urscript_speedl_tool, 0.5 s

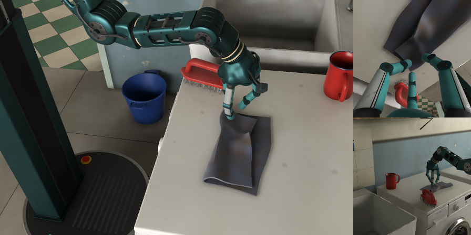R 103 722 767, 0 100 0, -100 0 5, 36, tips 0 -10 152, 29 17 158, -30 17 157. Camera 807, -5 70 71, 100 7 0

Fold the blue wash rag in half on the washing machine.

speedl(in_tool([0.000, 0.000, 0.000, 0.00, 0.00, 0.00]), a=5)
rq_move(112)
set_thumb([0.000, 0.003, 0.002])
set_index([0.055, 0.032, -0.005])
set_middle([-0.054, 0.031, -0.005])
